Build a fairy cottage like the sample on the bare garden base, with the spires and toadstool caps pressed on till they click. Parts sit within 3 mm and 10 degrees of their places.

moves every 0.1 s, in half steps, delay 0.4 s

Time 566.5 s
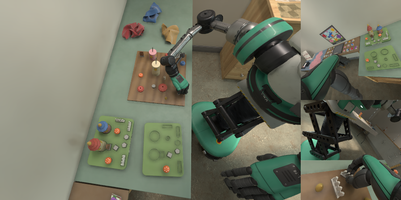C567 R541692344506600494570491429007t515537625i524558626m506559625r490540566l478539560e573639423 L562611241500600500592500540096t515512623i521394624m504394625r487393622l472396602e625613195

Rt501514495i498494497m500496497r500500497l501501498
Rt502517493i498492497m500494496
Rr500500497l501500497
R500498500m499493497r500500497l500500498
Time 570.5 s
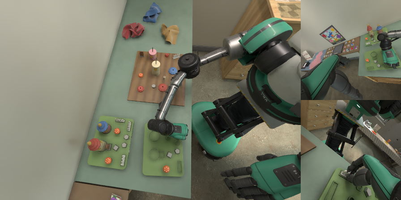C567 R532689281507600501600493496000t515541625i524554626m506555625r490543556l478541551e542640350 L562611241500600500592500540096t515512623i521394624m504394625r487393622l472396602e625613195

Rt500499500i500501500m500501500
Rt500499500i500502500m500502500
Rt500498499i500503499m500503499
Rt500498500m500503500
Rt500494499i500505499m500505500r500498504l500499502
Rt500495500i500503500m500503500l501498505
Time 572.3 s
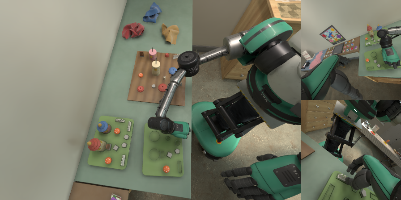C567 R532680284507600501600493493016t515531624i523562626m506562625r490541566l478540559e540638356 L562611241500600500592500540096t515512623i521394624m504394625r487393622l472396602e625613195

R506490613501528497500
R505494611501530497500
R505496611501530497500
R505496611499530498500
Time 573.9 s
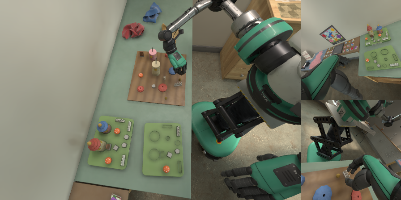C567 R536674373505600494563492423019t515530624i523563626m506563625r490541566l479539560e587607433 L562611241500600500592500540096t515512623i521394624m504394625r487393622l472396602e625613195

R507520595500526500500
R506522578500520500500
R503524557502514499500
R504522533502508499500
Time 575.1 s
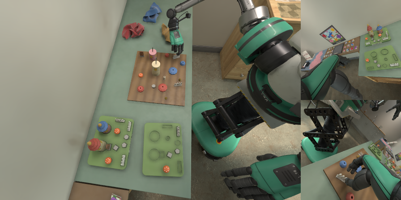C567 R539683412503600492532491406019t515530624i523563626m506563625r490541566l479539560e599599435 L562611241500600500592500540096t515512623i521394624m504394625r487393622l472396602e625613195

R500534500
R500532500
R500524500t500503500i500497500m500498500
R503514501t500506500i500494500m500495500
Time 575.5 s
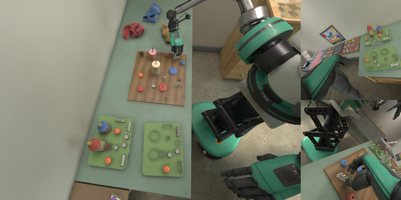C567 R539686412503600492532491406019t515530624i523563626m506563625r490541566l479539560e597601435 L562611241500600500592500540096t515512623i521394624m504394625r487393622l472396602e625613195

R502506499
Rt500505500i500494500m500495500
Rt500505500i500494500m500495500
Rt500505500i500494500m500495500
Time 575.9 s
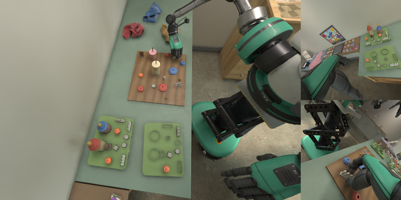C567 R539692412503600492532491406013t515533625i523561626m506561625r490541566l479539560e595602435 L562611241500600500592500540096t515512623i521394624m504394625r487393622l472396602e625613195

Rt500505500i500495499m500495500
R500500500t500503499i500497499m500499500
Rt501509497i499495498m500498498r500500499l500500499
Rt502514495i498493498m500496497r500500497l500500497
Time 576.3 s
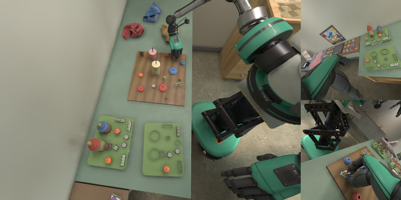C567 R539692412503600492532491406002t515538625i524554626m506555625r490541566l479539560e595602435 L562611241500600500592500540096t515512623i521394624m504394625r487393622l472396602e625613195

Rt502516494i498492497m499494497l501500497
R500498500r500500497
R500492500t502515494i498491496m499493496r500500497l501501497
R500484496
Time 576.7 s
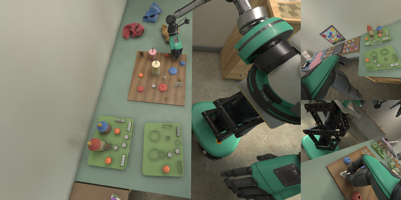C567 R539692412503600492532491406000t515539625i524553626m506555625r490541565l479539559e595602435 L562611241500600500592500540096t515512623i521394624m504394625r487393622l472396602e625613195

R498470486500502500500m500493497r500500497l500500498
R496458471i497492497r500500497l500500498
R492456447500504500500
R485460421500506500500
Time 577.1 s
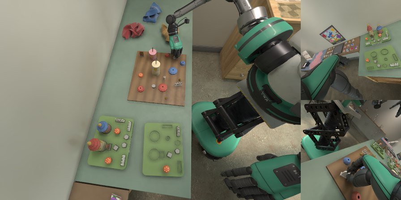C567 R539691411503600492532491406000t514540624i525552626m506554625r490540561l479540555e596602435 L562611241500600500592500540096t515512623i521394624m504394625r487393622l472396602e625613195

R483468405500510500500r499501498l500501498
R483476396500510500500
R483482392498510501500
R482484390498510501500r500502499l500501499
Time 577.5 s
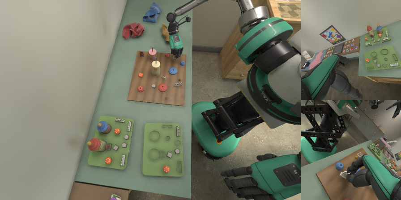C567 R537682401503600492529492405000t514540624i524553626m506554625r491540558l479540553e598600435 L562611241500600500592500540096t515512623i521394624m504394625r487393622l472396602e625613195

R481488391498510501500
R480492389500510500500
R480494389500510500500
R480496389498508501500
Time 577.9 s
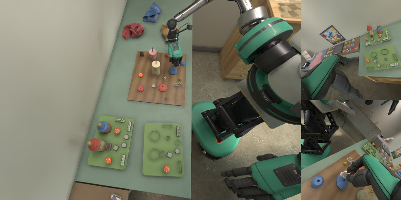C567 R533678379502600492522492403000t514540624i524553626m506554625r490542556l478541551e594601434 L562611241500600500592500540096t515512623i521394624m504394625r487393622l472396602e625613195

R481498391498510501500
R480498389498510501500
R480498389499510503500
R480500389499510503500
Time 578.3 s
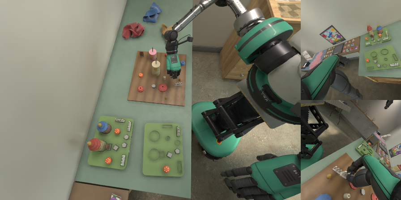C567 R529677356502600492516492402000t514540624i524553626m506554625r490543556l478541551e584609432 L562611241500600500592500540096t515512623i521394624m504394625r487393622l472396602e625613195

R480502389501510502500
R480504389500510500500
R480508389498510501500
R481512391499510503500
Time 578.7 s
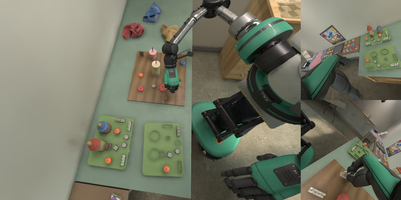C567 R525677333501600492509492401000t514540624i524553626m506554625r490543556l478541551e570621425 L562611241500600500592500540096t515512623i521394624m504394625r487393622l472396602e625613195

R481516392501510502500e443540420
R483520396501508502500e450532419
R485522411499508503500t504515495i498491497
R487522429499506503500
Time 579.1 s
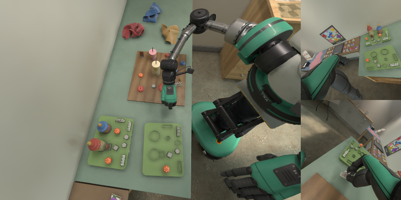C567 R521678310501600492502492400000t514540624i524553626m506554625r490543556l478541551e557634411 L562611241500600500592500540096t515512623i521394624m504394625r487393622l472396602e625613195

R492522458501504502500
R495520478
R497512493
hold
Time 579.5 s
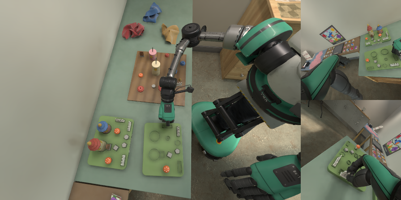C567 R518682291500600492497492400000t515540624i525553626m506554625r490543556l478541551e548640396 L562611241500600500592500540096t515512623i521394624m504394625r487393622l472396602e624613195

hold
hold
R500504500499506498500i497490496
R500510500498510495500
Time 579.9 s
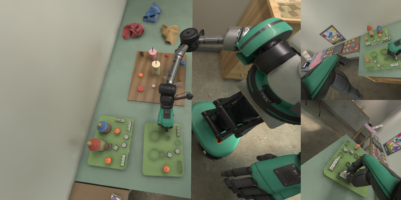C567 R517685288500600492496492400000t515540624i525553626m506554625r490543556l478541551e547642393 L562611241500600500592500540096t515512623i521394624m504394625r487393622l472396602e625613195

R501512502
R501512502499504498500
R500512500
R500510500
R500508500
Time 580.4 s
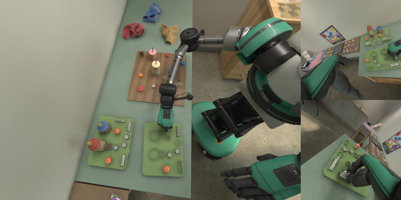C567 R517686288502600491492492401000t515539625i524552626m506554625r490543556l478541551e548642393 L562611241500600500592500540096t515512623i521394624m504394625r487393622l472396602e625613195

R500506500
R500504500
hold
hold
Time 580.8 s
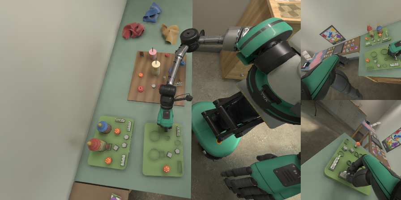C567 R517689288502600491491492401000t515539625i524552626m506554625r490543556l478541551e548643394 L562611241500600500592500540096t515512623i521394624m504394625r487393622l472396602e625613195

Rt502508497i498495498m500497498
Rt500499500i500499500m500499500
Ri500501500m500501500
Rt500499500i500502500m500502500
Rt500498500i500502500m500503500
Rt500498500i500503500m500503500
Rt500495500i500507499m500505500r500500503l500500502
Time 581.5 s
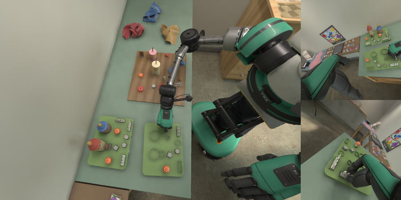C567 R517689288502600491491491401002t515538625i525553626m506555625r490543556l478541551e548643393 L562611241500600500592500540096t515512623i521394624m504394625r487393622l472396602e625613195

Rm500503500r500499504l500499503
Rt501498500i499504500m500502500r500497505l501498506
Rr500498505l500499503
R500494500r500500504
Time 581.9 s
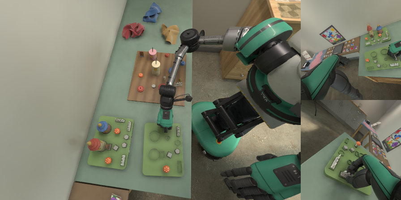C567 R517689288502600491491492401008t514535625i524557626m506559625r490543557l478541551e548643393 L562611241500600500592500540096t515512623i521394624m504394625r487393622l472396602e625613195

R500484500r500501503l500500502
R501468502r500500502
R502448504r500500502
R506440519500498500500t500497500i500502500m500503500r500499501l501500502
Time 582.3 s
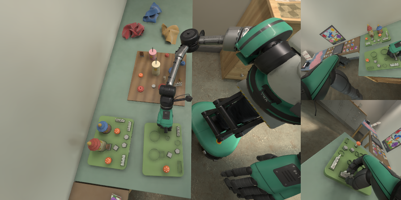C567 R517689288502600491491492401014t515533625i523561626m506561625r490540563l478540556e548643393 L562611241500600500592500540096t515512623i521394624m504394625r487393622l472396602e625613195

R515444544500496500500
R520454572500494500500t500498500
R526466589500492500500l500499501
R529480601500490500500
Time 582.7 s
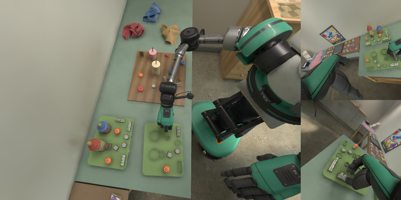C567 R517680289502600491491491401015t515532625i523561626m506561625r490541566l478540558e548640395 L562611241500600500592500540096t515512623i521394624m504394625r487393622l472396602e625613195

R532492604500490500500
R535498605502490499500
R535504605502488499500
R533508606500488500500
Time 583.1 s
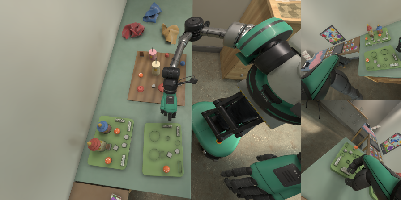C567 R522673307501600491496491400018t515530625i523563626m506564625r490540566l479539560e556634410 L562611241500600500592500540096t515512623i521394624m504394625r487393622l472396602e625613195

R530514605500490500500
R529518601500490500500
R530522598500490500500e568436527
R527528591502492499500e562452521
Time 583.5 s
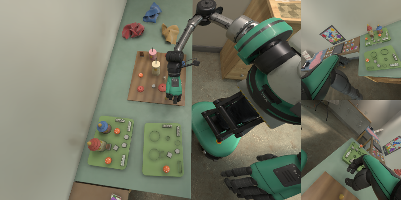C567 R529673328501600491504491400018t515530625i523563626m506564625r490540566l479539560e571621426 L562611241500600500592500540096t515512623i521394624m504394625r487393622l472396602e625613195

R521532574502494499500
R513532551500494500500
R508528527
R503518512
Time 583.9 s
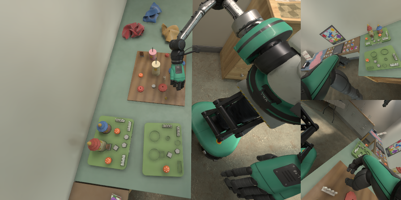C567 R535677348500600491510491401018t515530625i523563626m506564625r490540566l479539560e585607433 L562611241500600500592500540096t515512623i521394624m504394625r487393622l472396602e624613195

hold
hold
hold
R500508500
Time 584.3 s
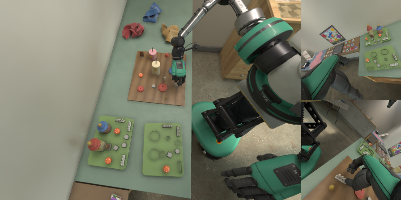C567 R537683355501600491513491401018t515530625i523563626m506564625r490540566l479539560e589605433 L562611241500600500592500540096t515512623i521394624m504394625r487393622l472396602e625613195

R500518500
R500528500
R500532500
R500530500
R500524500t500504500i500496500m500497500
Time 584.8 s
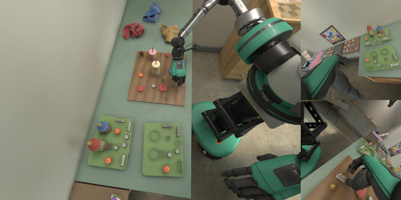C567 R537684356501600491513491401018t515530625i523563626m506564625r490540566l479539560e588606433 L562611241500600500592500540096t515512623i521394624m504394625r487393622l472396602e625613195

R500516500t500506500i500494500m500495500
Rt500506500i500493500m500495500
Rt500506499i500493499m500495500
Rt500506499i500493499m500495500
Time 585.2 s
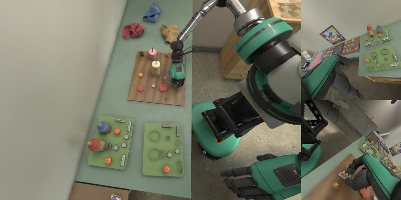C567 R537690355501600491513491401018t515530625i523563626m506563625r490540566l479539560e586608433 L562611241500600500592500540096t515512623i521394624m504394625r487393622l472396602e625613195

Rt500505500m500495500
R500500500t500499500i500499500m500497500
Rt500505498i499498499m500498499l500500499
Rt501511496i499495498m500496497r500500498l501500497
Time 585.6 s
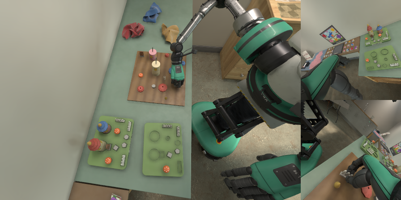C567 R537692355501600491513491401003t515538624i524554626m506557625r490540566l479539560e585608433 L562611241500600500592500540096t515512623i521394624m504394625r487393622l472396602e625613195

Rt502515494i498493497m500495496r500500497
Rr500500497l501501497
R502498499i498492497m499494497r500500497l501500497
R501492502m499494498r500500497l501500498
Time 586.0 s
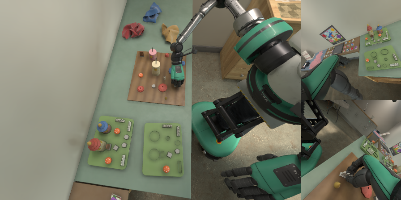C567 R537692355501600491513491401001t515538624i524553626m506555626r490540566l478539559e585608433 L562611241500600500592500540096t515512623i521394624m504394625r487393622l472396602e625613195

R500482500t501513496r500500497l500500498
R499468487500506500500
R499458472500514500500i498493497r500501497l500500498
R497456449500522500500
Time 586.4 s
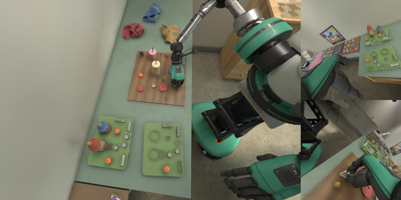C567 R537692355501600491513491401000t515540624i524553625m506555624r490540562l479539555e586608433 L562611241500600500592500540096t515512623i521394624m504394625r487393622l472396602e625613195

R497460429500530500500t502514495l500501498
R496468417500534500500
R495474413500538500500r499501499l500501499
R496478412500538500500
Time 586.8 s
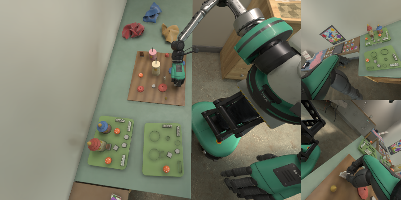C567 R537685352500600491507491401000t515539624i524552625m506554625r491540558l479539553e587606433 L562611241500600500592500540096t515512623i521394624m504394625r487393622l472396602e625613195

R496480412500540500500
R495484413498540501500r500502499l500501499
R495486413498540501500
R494488411501540502500
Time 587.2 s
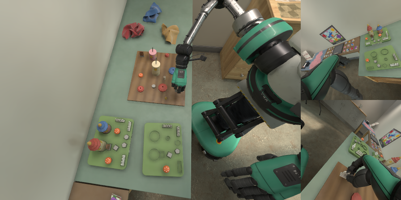C567 R536679335498600492482492402000t515539624i524552625m506555625r490541557l478540552e580611431 L562611241500600500592500540096t515512623i521394624m504394625r487393622l472396602e625613195

R494490411501540502500
R494492411501540502500e430588404
R494494411501540502500e434576389
R494496411501540502500
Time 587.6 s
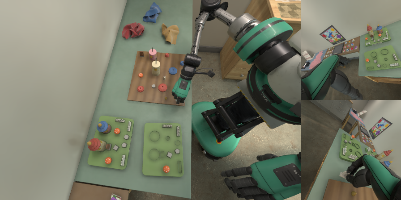C567 R535676316497600493455492411000t515539624i524552625m506555625r490543556l478541551e566629422 L562611241500600500592500540096t515512623i521394624m504394625r487393622l472396602e625613195

R496498410501540502500
R496500410503538501500
R496502410503538501500
R496504410503538501500
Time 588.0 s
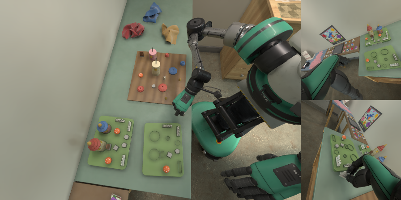C567 R534674298495600494432492427000t515539624i524552625m506555625r490543556l478541551e553645400 L562611241500600500592500540096t515512623i521394624m504394625r487393622l472396602e625613195

R496504410501540502500
R498508411500540500500e499502374
R498510411500538500500
R498510411503538501500
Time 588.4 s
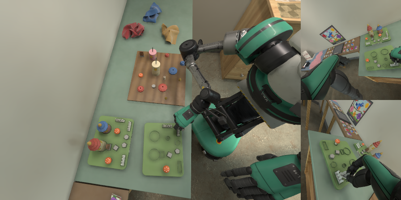C567 R532674279493600496415492449000t515539624i524552625m506555625r490543556l478541551e547653372 L562611241500600500592500540096t515512623i521394624m504394625r487393622l472396602e625613195

R498512411503538501500
R496518412501538502500
R496522417501536502500e535468395
R497528429500532500500e530454413
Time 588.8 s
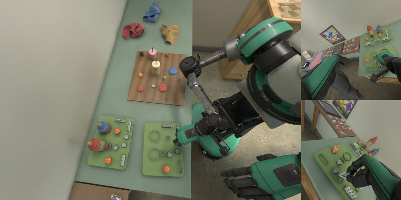C567 R531676261493600498404493475000t515539624i524552625m506555625r490543556l478541551e549653346 L562611241500600500592500540096t515512623i521394624m504394625r487393622l472396602e625613195

R498530444500526500500e525454432
R498528466500516500500e518470457
R498524486e509488481
R498512496498502501500e502496495
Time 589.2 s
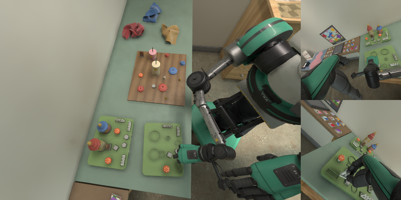C567 R531679243492600501400492501000t515539624i524552625m506555625r490543556l478541551e556647325 L562611241500600500592500540096t515512623i521394624m504394625r487393622l472396602e625613195

hold
R500500500
hold
hold
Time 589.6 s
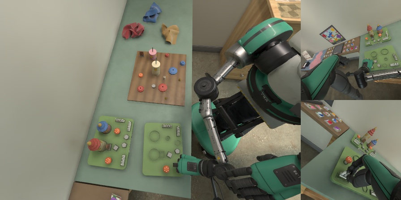C567 R530685236493600502401492511000t515539624i524552625m506555625r490543556l478541551e559643319 L562611241500600500592500540096t515512623i521394624m504394625r487393622l472396602e625613195

R501504502
R501510502501502502500e497496499
R501514502e497492499
R500512500t503514495e496492500
R500510500e496494502
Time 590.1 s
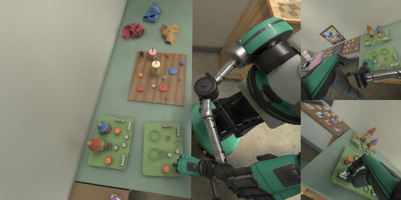C567 R530685236492600501401492511000t515539624i524552625m506555625r490543556l478541551e559643319 L562611241500600500592500540096t515512623i521394624m504394625r487393622l472396602e625613195

R501510502e496496502
R499508503e496492502
R498506501e498492501
R500504500500502500500e500496500
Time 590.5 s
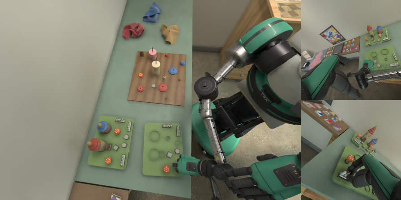C567 R530688236492600502401491512000t515539624i524552625m506554625r490543556l478541551e558642318 L562611241500600500592500540096t515512623i521394624m504394625r487393622l472396602e625613195

R500504500
hold
hold
R500496500
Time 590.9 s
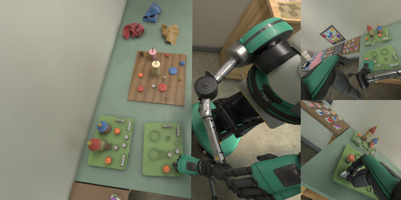C567 R530689236492600501401491512000t515539624i524552625m506554625r490543556l478541551e558640318 L562611241500600500592500540096t515512623i521394624m504394625r487393622l472396602e625613195

R498488501e494484501
R497482499e493478499
R500480500e493480499
R503488501e496488500
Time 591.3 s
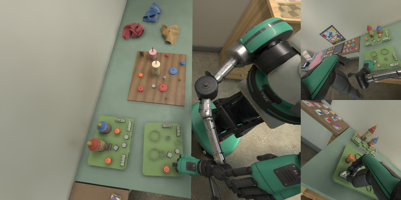C567 R530689236491600501401491513000t515539624i524552625m506554625r490543556l478541551e558640318 L562611241500600500592500540096t515512623i521394624m504394625r487393622l472396602e625613195

hold
hold
hold
R502500499498500501500
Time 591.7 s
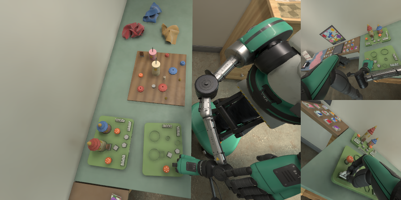C567 R530686236491600501401491513000t515539624i524552625m506554625r490543556l478541551e556636318 L562611241500600500592500540096t515512623i521394624m504394625r487393622l472396602e625613195

R504502500496496502500
R503506501496496502500
R501506502
R500506500
R502506499
